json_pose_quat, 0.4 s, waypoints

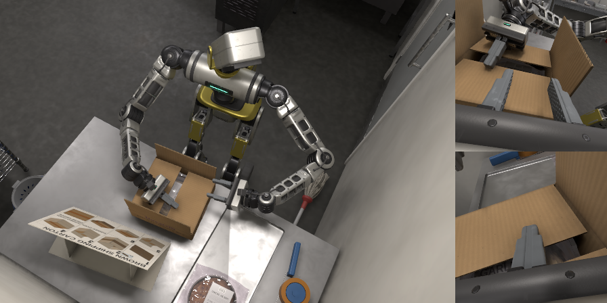R 558 19 102, 14 89 -44, 99 -15 1, 0. L 461 132 173, 5 -97 -24, -100 -5 -1, 50. Base. Camera 957 289 1562, -43 -11 -90, -38 92 7
{"right": {"position": [0.558, 0.019, 0.102], "rotation": [0.340, -0.643, -0.554, -0.404], "gripper": 0.000}, "left": {"position": [0.461, 0.132, 0.173], "rotation": [0.421, 0.568, -0.547, 0.449], "gripper": 0.050}, "base": [0.000, 0.000, 0.000]}

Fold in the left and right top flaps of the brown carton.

{"right": {"position": [0.558, 0.018, 0.099], "rotation": [0.340, -0.645, -0.553, -0.404]}, "left": {"position": [0.400, 0.147, 0.179], "rotation": [0.490, 0.501, -0.498, 0.510]}}
